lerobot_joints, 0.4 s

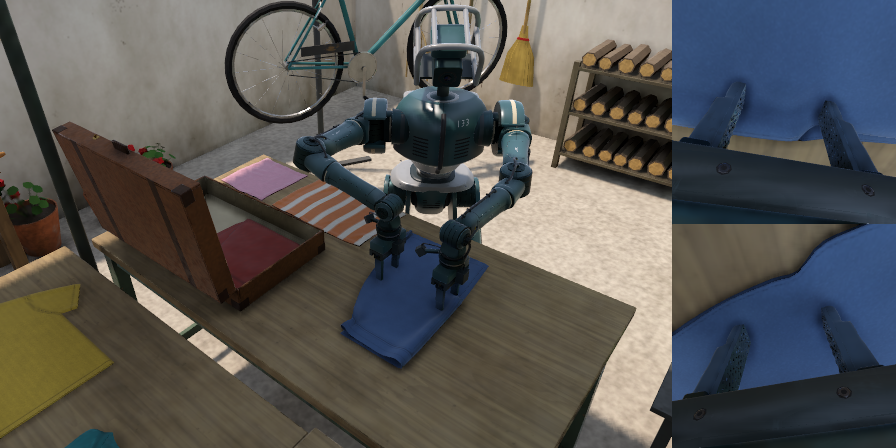R joints 97 35 -107 94 -86 76 3, 488 -154 17, 1 0 -100, -82 58 -1, 64. L joints 87 -4 -94 37 92 -85 -84, 597 9 17, 0 0 -100, -82 57 0, 65. Torso joints 249. Base. Camera 1720 -152 1013, -82 -10 -56, -10 99 -2
{"right_j1.pos": 97.0, "right_j2.pos": 35.3, "right_j3.pos": -106.7, "right_j4.pos": 94.5, "right_j5.pos": -85.5, "right_j6.pos": 76.5, "right_j7.pos": 3.0, "right_grip.pos": 58, "left_j1.pos": 87.3, "left_j2.pos": -3.8, "left_j3.pos": -94.1, "left_j4.pos": 36.8, "left_j5.pos": 91.6, "left_j6.pos": -85.4, "left_j7.pos": -84.3, "left_grip.pos": 59, "t1.pos": 248.5, "forward.pos": 0.0, "left.pos": 0.0, "turn_left.pos": 0.0}

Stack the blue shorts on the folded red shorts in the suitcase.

{"right_j1.pos": 96.9, "right_j2.pos": 34.9, "right_j3.pos": -106.8, "right_j4.pos": 93.9, "right_j5.pos": -85.3, "right_j6.pos": 76.7, "right_j7.pos": 2.8, "right_grip.pos": 54, "left_j1.pos": 87.0, "left_j2.pos": -3.8, "left_j3.pos": -94.2, "left_j4.pos": 36.7, "left_j5.pos": 91.6, "left_j6.pos": -85.2, "left_j7.pos": -84.3, "left_grip.pos": 54, "t1.pos": 248.1, "forward.pos": 0.0, "left.pos": 0.0, "turn_left.pos": 0.0}
